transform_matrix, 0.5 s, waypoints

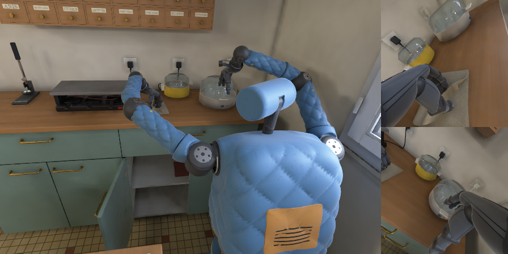R 583 39 1063, 0 0 -100, 100 0 0, 96, tips 17 -13 122, 29 106 124, 6 107 125, -18 107 121. L 702 405 902, 0 0 -100, -70 72 0, 34, tips 17 -21 124, 26 -71 125, 6 -71 124, -15 -72 121. Camera -451 408 1462, 84 -16 -51, -16 -99 5
right matrix: 0.000 1.000 -0.002 0.583 1.000 0.000 -0.002 0.039 -0.002 -0.002 -1.000 1.063; gripper: 0.096; thumb: 0.017 -0.013 0.122; index: 0.029 0.106 0.124; middle: 0.006 0.107 0.125; ring: -0.018 0.107 0.121
left matrix: -0.718 -0.696 -0.001 0.702 -0.696 0.718 -0.002 0.405 0.002 -0.001 -1.000 0.902; gripper: 0.034; thumb: 0.017 -0.021 0.124; index: 0.026 -0.071 0.125; middle: 0.006 -0.071 0.124; ring: -0.015 -0.072 0.121

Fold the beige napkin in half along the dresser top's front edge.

right matrix: 0.000 1.000 -0.001 0.583 1.000 0.000 -0.001 0.039 -0.001 -0.001 -1.000 1.063
left gripper: 0.018; thumb: 0.017 -0.029 0.124; index: 0.025 -0.062 0.125; middle: 0.006 -0.062 0.124; ring: -0.014 -0.062 0.121
